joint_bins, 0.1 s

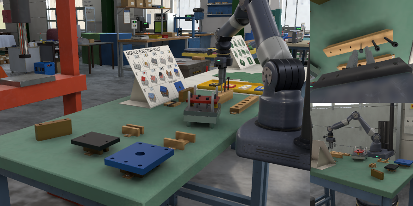R joints 48 48 63 0 69 -49, 429 -411 959, 0 0 -100, 1 -100 0, 24. Torso joints 513. Base. Camera -176 1190 1252, 52 -82 -23, -85 -53 -1

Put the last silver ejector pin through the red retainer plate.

128 128 128 128 128 128 1 128 128 128 128
